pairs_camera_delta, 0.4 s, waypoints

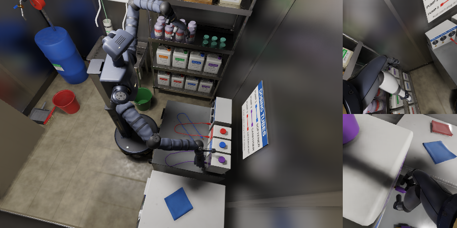R 248 367 1258, 39 29 87, -19 95 -24, 18, tips 15 24 106, 17 70 108, 6 44 68, -10 42 60, -22 40 54. L 62 -551 1211, -4 49 87, -100 -3 -2, 96, tips 15 12 123, 21 -106 124, 4 -106 125, -13 -107 122, -28 -104 102. Base. Camera 1303, 4 -49 -87

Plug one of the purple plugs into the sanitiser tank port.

R: position x=-6 y=+0 z=+0 rotation rx=+0.0 ry=+0.5 rz=+0.9 grip=-1 thumb thumb_x=+1 thumb_y=+2 thumb_z=+1 index index_x=+0 index_y=-1 index_z=+0 middle middle_x=+0 middle_y=-1 middle_z=+5 ring ring_x=+0 ring_y=-1 ring_z=+5 little little_x=+0 little_y=+0 little_z=+4 | L: position x=+0 y=+0 z=+0 | base forward=+0 left=+0 turn_left=+0.0
